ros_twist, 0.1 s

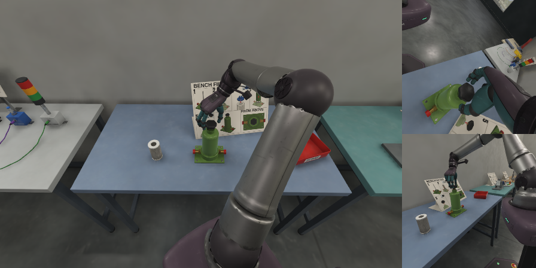R 476 -178 223, 0 0 -100, 2 100 0, 61, tips 15 9 124, 24 85 126, 6 85 125, -10 40 63, -22 40 56. Base. Camera 13 115 742, 60 -32 -73, -47 -88 0

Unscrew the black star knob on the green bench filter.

twist: {linear: {x: 0.000, y: 0.000, z: 0.000}, angular: {x: 0.00, y: 0.01, z: -1.91}}
gripper: {position: 0.060}
thumb: {thumb_x: 0.000, thumb_y: 0.000, thumb_z: 0.000}
index: {index_x: 0.000, index_y: 0.000, index_z: 0.000}
middle: {middle_x: 0.000, middle_y: 0.000, middle_z: 0.000}
ring: {ring_x: 0.000, ring_y: 0.000, ring_z: 0.000}
little: {little_x: 0.000, little_y: 0.000, little_z: 0.000}
cmd_vel: {linear: {x: 0.000, y: 0.000}, angular: {z: 0.00}}
